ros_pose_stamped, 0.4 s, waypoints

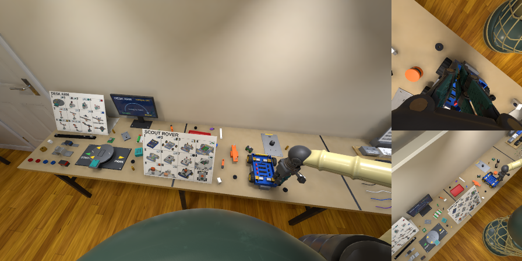R 415 -516 882, 2 0 -100, -4 100 0, 7. Base. Camera 125 -13 1673, 67 -12 -74, -18 -98 0
pose: {position: {x: 0.4149, y: -0.5163, z: 0.8821}, orientation: {x: -0.021, y: 1.000, z: 0.000, w: 0.008}}
gripper: {position: 0.0072}
base: {forward: 0.0000, left: 0.0000, turn_left: 0.000}

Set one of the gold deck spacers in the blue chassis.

pose: {position: {x: 0.4149, y: -0.5188, z: 0.8494}, orientation: {x: -0.020, y: 1.000, z: 0.001, w: 0.006}}
gripper: {position: 0.0000}
